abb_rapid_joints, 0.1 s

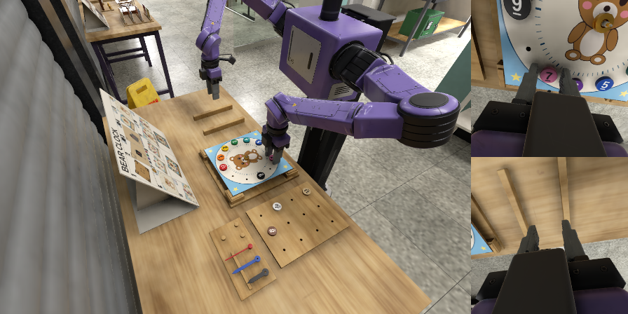R joints 130 27 48 109 99 74 -149, 459 -107 134, 0 0 -100, 17 -99 0, 40. L joints 124 72 41 139 -72 -85 98, 337 245 50, 0 0 -100, 17 -99 0, 37. Torso joints 730. Base. Camera 636 739 646, -21 -65 -73, -95 32 -2
T_ROB_R: MoveAbsJ [130.0,27.5,48.2,109.0,99.4,73.7,-149.2], vmax, fine, tool0;
T_ROB_R: g_MoveTo 40.0;
T_ROB_L: MoveAbsJ [123.8,72.2,40.7,139.4,-71.6,-85.2,98.2], vmax, fine, tool0;
T_ROB_L: g_MoveTo 37.4;
Set_torso [730.4];
Set_base [0.0,0.0,0.0];

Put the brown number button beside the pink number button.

T_ROB_L: MoveAbsJ [125.0,72.6,40.9,139.8,-70.2,-86.3,98.4], vmax, fine, tool0;
Set_base [0.2,-0.1,0.0];
